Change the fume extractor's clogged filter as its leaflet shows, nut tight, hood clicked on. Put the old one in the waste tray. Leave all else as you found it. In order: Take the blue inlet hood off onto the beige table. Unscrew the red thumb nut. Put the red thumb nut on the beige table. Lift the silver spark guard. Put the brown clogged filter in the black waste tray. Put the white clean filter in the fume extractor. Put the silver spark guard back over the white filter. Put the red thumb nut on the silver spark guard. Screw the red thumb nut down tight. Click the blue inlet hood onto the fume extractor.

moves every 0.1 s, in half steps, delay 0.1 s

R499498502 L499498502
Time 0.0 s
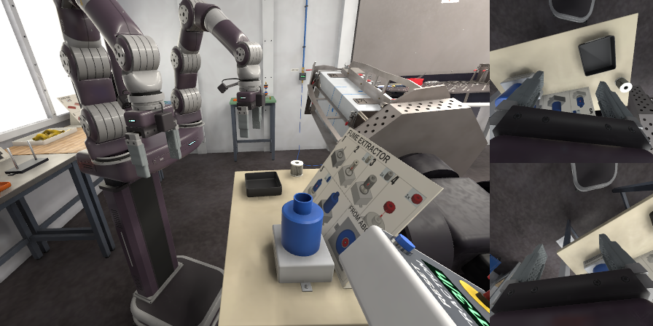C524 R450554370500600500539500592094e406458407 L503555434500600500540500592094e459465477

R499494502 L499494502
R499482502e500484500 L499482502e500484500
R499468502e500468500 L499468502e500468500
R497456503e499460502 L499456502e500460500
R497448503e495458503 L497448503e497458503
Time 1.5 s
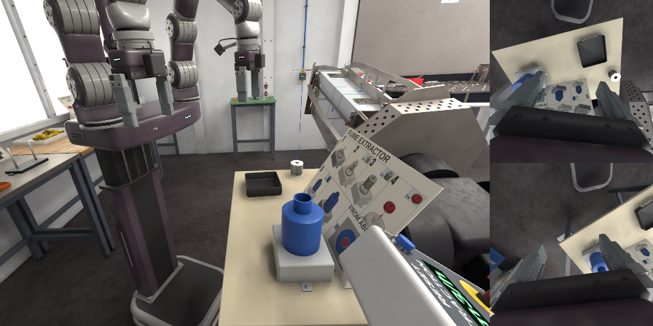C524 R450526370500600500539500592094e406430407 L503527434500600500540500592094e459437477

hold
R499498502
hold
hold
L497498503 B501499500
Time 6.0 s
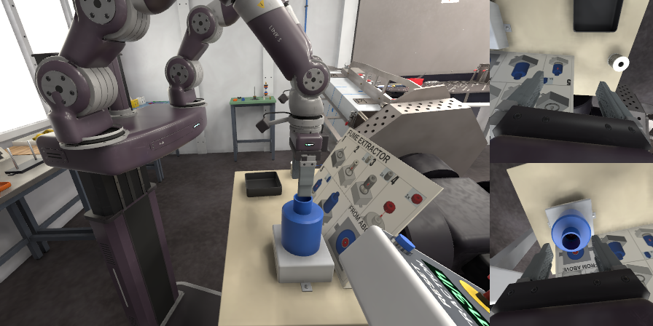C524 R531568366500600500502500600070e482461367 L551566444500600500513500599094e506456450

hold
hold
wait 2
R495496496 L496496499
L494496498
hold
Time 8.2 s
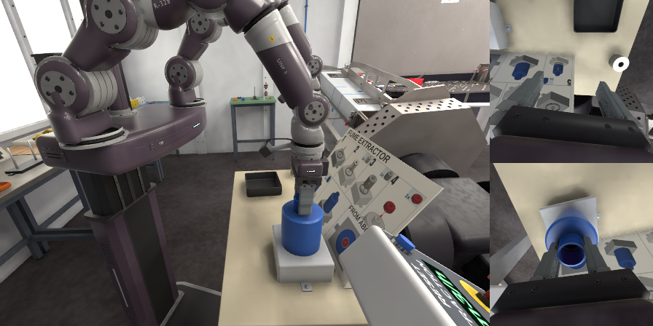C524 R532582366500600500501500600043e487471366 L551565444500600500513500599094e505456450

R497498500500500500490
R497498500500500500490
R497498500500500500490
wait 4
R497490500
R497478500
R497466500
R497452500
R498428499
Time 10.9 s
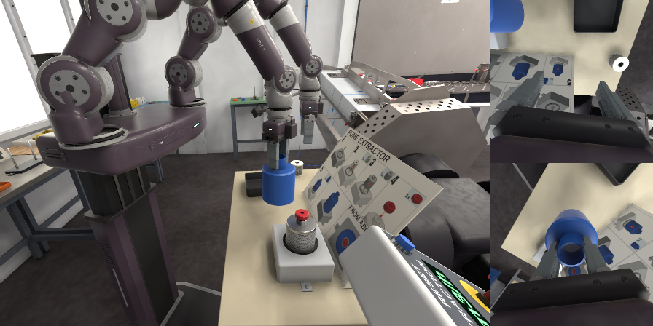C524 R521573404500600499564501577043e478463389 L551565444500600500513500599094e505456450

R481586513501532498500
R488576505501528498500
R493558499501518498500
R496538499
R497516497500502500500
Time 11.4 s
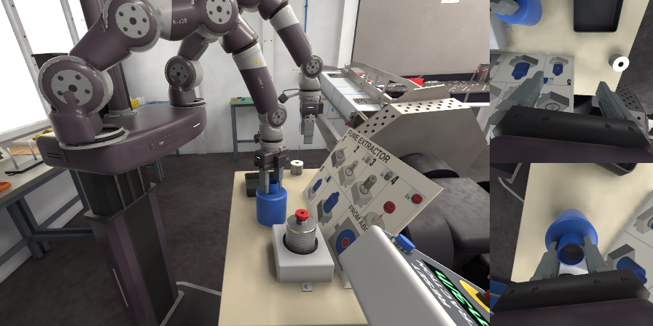C524 R518596408500600500582500557043e485479395 L551566444500600500513500599094e505456450

R497502497
hold
hold
R497502497500500500527
hold
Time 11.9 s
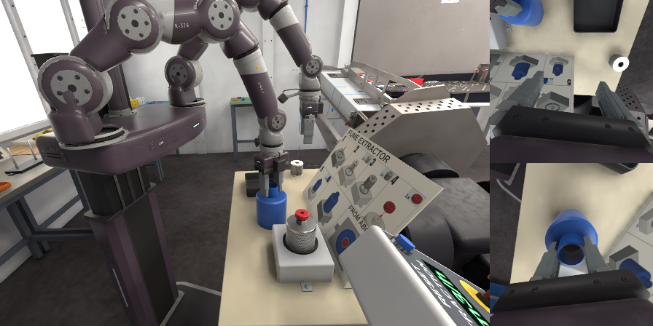C524 R518597408500600500583500556043e485480394 L551566444500600500513500599094e505456450

hold
hold
R496494499
R496478499
R497462497
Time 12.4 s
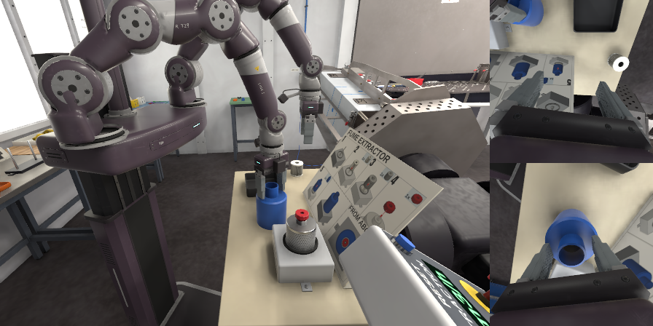C524 R518597408500600500583500556070e485479394 L551566444500600500513500599094e505456450

R501448493500508500497
R505444486499518502495
R508454470499526502500
R512472455500530500497
R516484448500532500500
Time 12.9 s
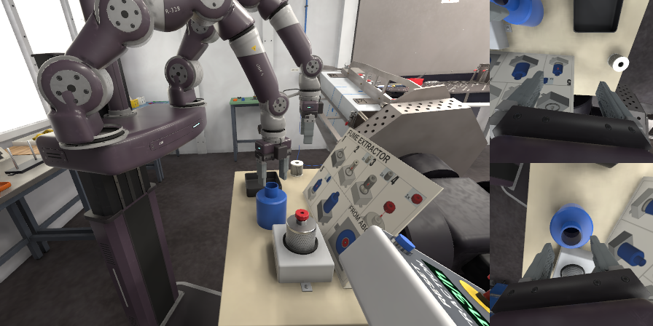C524 R519584403500600500590500543062e482469389 L551565444500600500513500599094e505456450

R517490444498532499497
R517492444498532499500
R516492445500532500497
R516494445500532500500
R516494445498532499500
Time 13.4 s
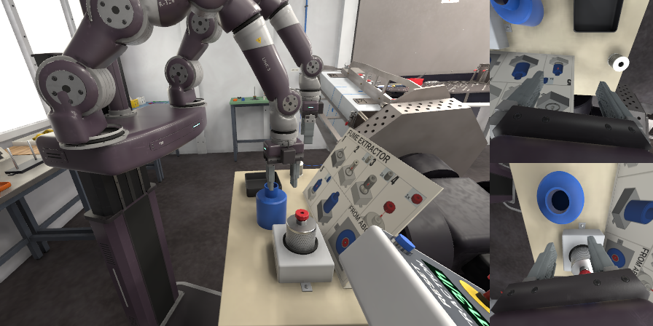C524 R525582388500600500599500513056e484469379 L551566444500600500513500599094e505456450

R518494446497532500500
R519494445499532502500
R517498444500532500500
R515504447498532499500
R514514454498532499500
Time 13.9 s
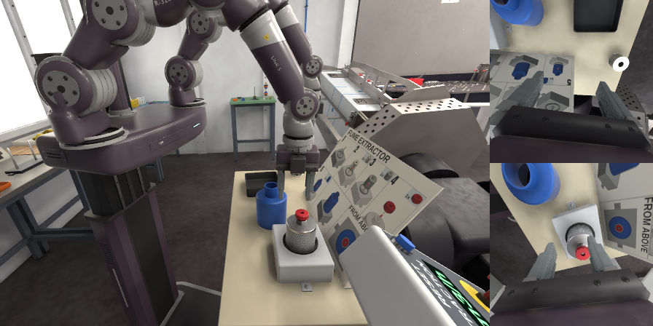C524 R530581372499600500598501482056e486470370 L551566444500600500513500599094e505456450

R509528463498528499500
R506536478498518499500
R500534494
R497520500
hold
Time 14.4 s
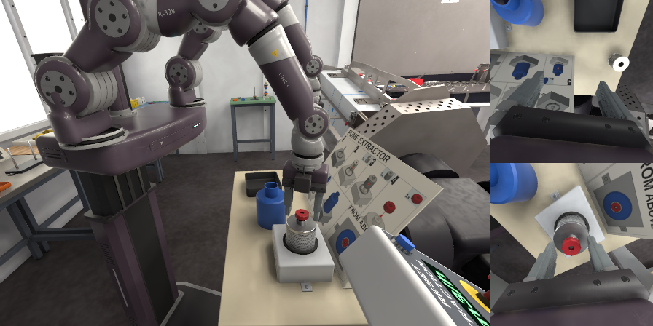C524 R532589366499600500594501465056e490477366 L551566444500600500513500599094e505456450

hold
R497498500500500500460
R497498500500500500460
R498498499501500498460
R496498499500500500490
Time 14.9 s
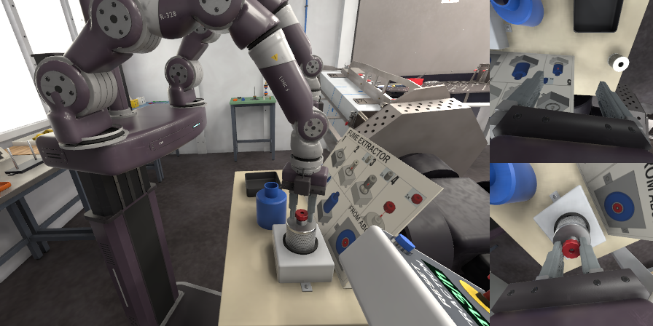C524 R532590366500600500594500465029e490477367 L551566444500600500513500599094e505456450

R496498499500500500490
R496498499500500500490
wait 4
R496498499500456500500
R496498499500410500500
R496498499502396501500
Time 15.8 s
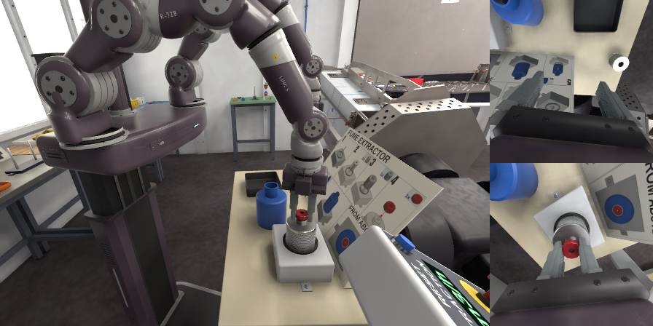C524 R532590366500600499599500488029e490477367 L551566444500600500513500599094e505456450

R496498499502396501500
R497498500502396501500
R497498500502396501500
R497498500502396501500
R497498500502396501500
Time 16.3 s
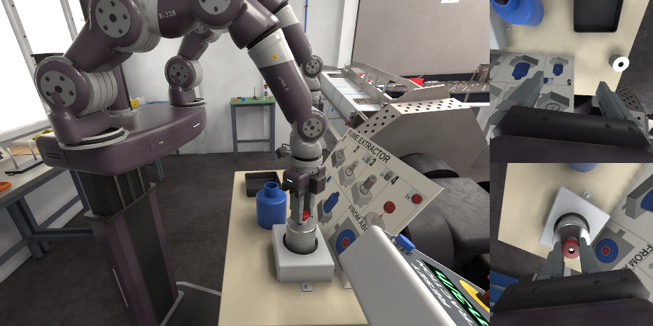C524 R532590366501600499563500577029e489477367 L551565444500600500513500599094e505456450

R497498500502396501500
R497498500502396501500
R497498500502394501500
R497498500502396501500
R497498500502396501500
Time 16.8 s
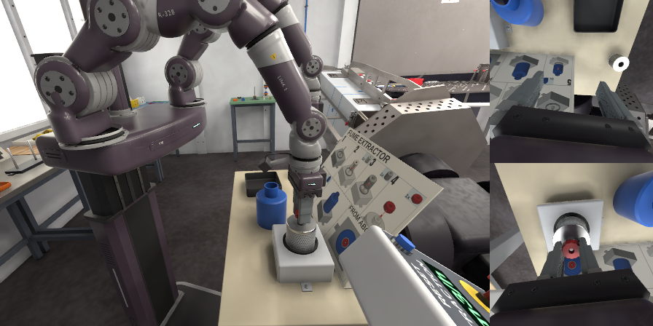C524 R532590365501600499478501598029e489477367 L551565444500600500513500599094e505456450

R499498502502396501500
R499498502502396501500
R497498503500396503500
R497498503500396503500
R496498502502396501500
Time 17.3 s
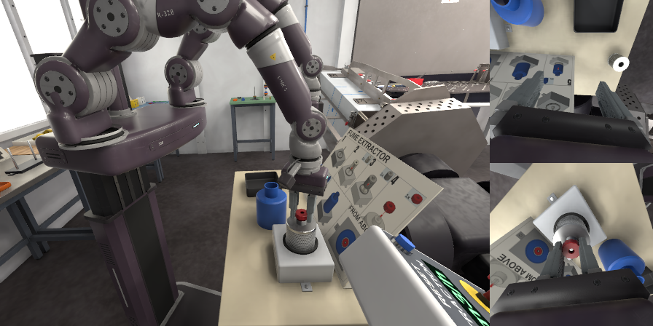C524 R532590365501600500406501534029e489477366 L551565444500600500513500599094e505456450

R496498502502394501500e508500499 Le503504500
R496498502500396503500
R496498502500396503500
R496498502502396501500
R496498502502396501500
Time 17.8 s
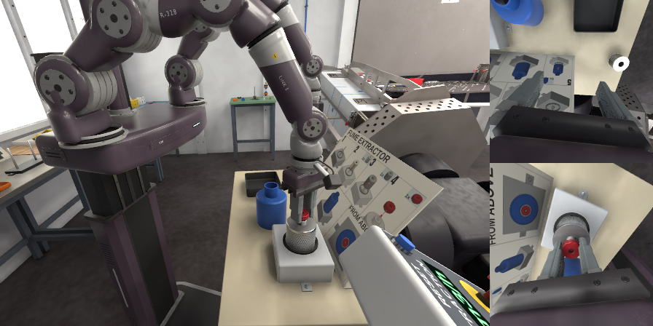C524 R533590365501600500428501431029e490476366 L551565444500600500513500599094e505456450

R496498502500402503500
R496498502499440502500
hold
R496498502500498500500
hold
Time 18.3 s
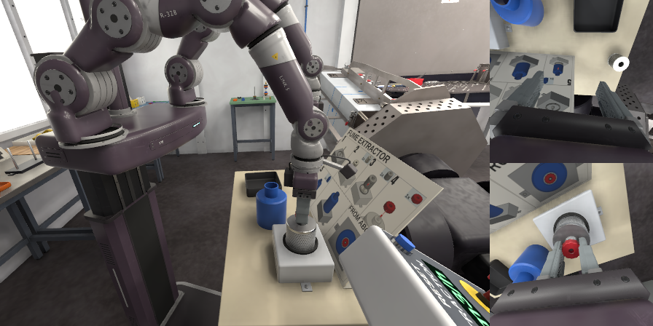C524 R533589366500600500477500403029e490477366 L551565444500600500513500599094e505456450

hold
R494498500500502500513
hold
hold
R497498500500500500500
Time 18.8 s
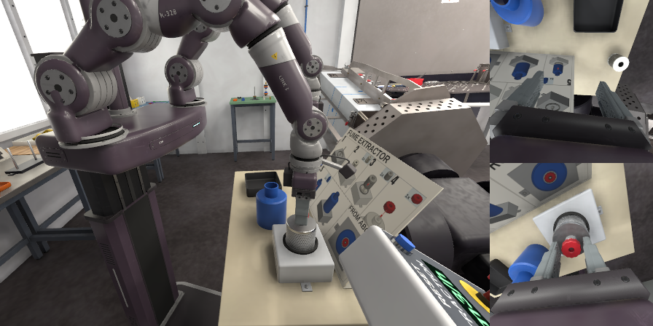C524 R532589366500600500476500403042e490476366 L551565444500600500513500599094e505456450

R498498499500508500500
R498498499500546500500
R498498499500588500500
R497498500500604500500
R497498500499606502500
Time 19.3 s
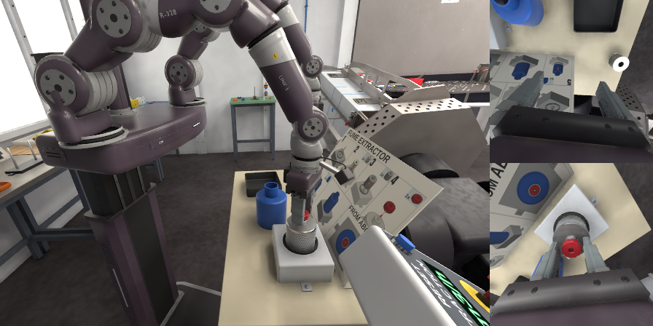C524 R532589366500600501429500430042e490476366 L551566444500600500513500599094e505456450

R497498500499608502500
R498500499498608499500
R498500499498608499500
R497498500500608500500
R497496500500608500500
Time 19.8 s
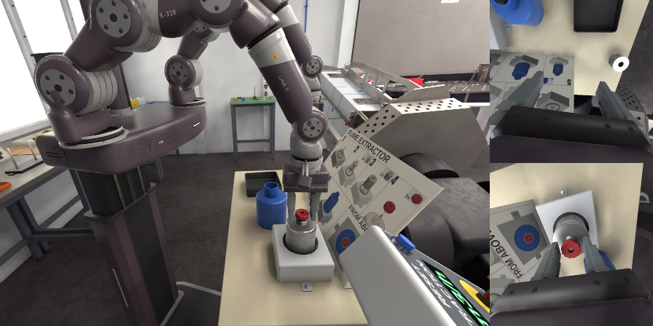C524 R532590366500600500403500526042e490477366 L551566444500600500513500599094e505456450

R496498499500608500500
R497498500500608500500
R498498499499608502500
R498498499499608502500
R497498500500606500500
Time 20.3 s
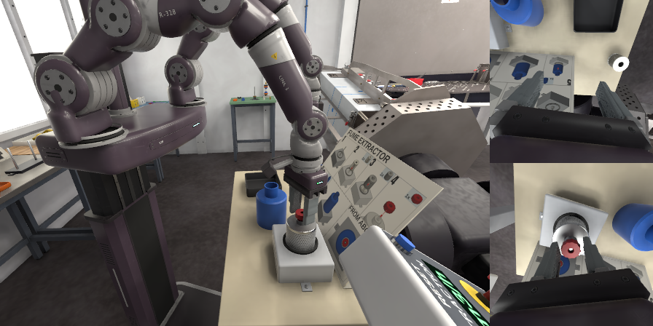C524 R532589366500600500474500597042e490477366 L551565444500600500513500599094e505456450

R497498500500606500500
R498498499500608500500
R498498499498608499500
R496500499498608499500
R497498500500608500500
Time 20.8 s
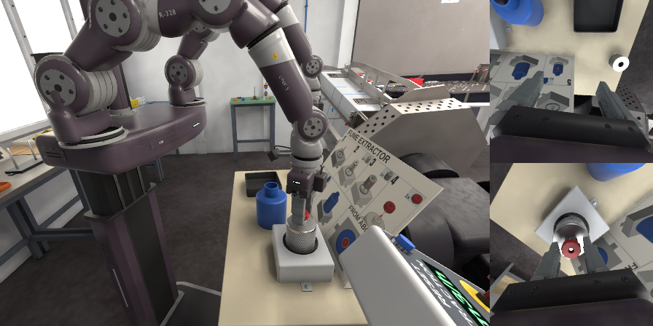C524 R532589366500600499562500578042e490477367 L551565444500600500513500599094e505456450

R498498499500608500500
R498498499500608500500
R497498500498606499500
R497498500498606499500
R497498500500608500500
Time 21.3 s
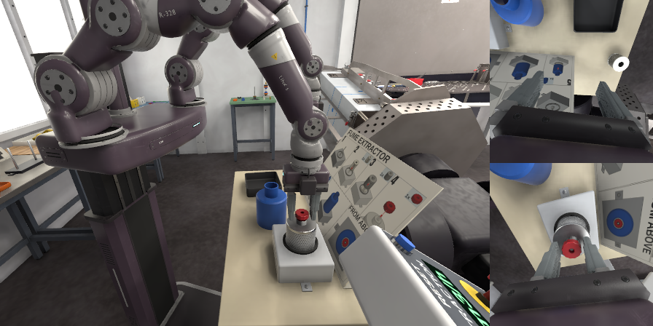C524 R532589366500600500597500476042e490477367 L551565444500600500513500599094e505456450

R498498499500608500500
R498498499500608500500
R497498500498608499500
R497498500498600499500
R496498499500560500500
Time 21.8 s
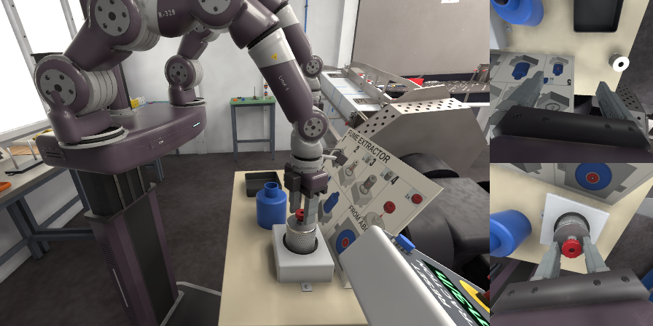C524 R532589366500600500538500408042e490477366 L551566444500600500513500599094e505456450

R496498499500520500500
hold
R498500499500498500460
R498500499500498500460
R497498500500500500464
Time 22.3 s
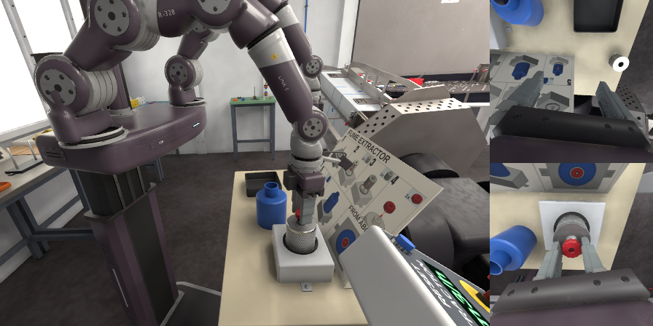C524 R532589366500600500521500402031e489477366 L551565444500600500513500599094e505456450

hold
R497498500500492500500
R497498500500454500500
R497498500500412500500
R497498500500396500500
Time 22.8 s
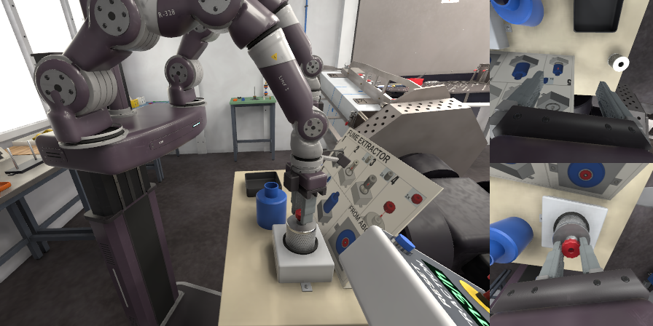C524 R532589366500600500545500411031e489477366 L551565444500600500513500599094e505456450

R497498500500394500500
R497498500502392501500
R496498502502392501500
R496498502502392501500
R496498502502392501500
